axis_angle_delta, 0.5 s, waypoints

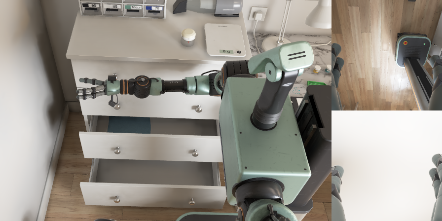R 621 -386 962, 99 11 7, -13 90 42, 126, tips 0 -75 146, 12 74 147, -12 74 147. L 411 361 1133, 0 0 -100, 0 -100 0, 126, tips 0 75 145, 12 -74 147, -12 -74 147. Camera 332 583 2006, -3 -64 -77, -100 -1 4

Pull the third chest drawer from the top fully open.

right position: -2.5 -2.5 -6.7; rotation: 0.14 0.15 -0.98 34.7; index: 0.0 0.0 0.0; middle: 0.0 0.0 0.0
left position: 0.0 0.0 0.0; rotation: -0.60 -0.80 0.01 0.1
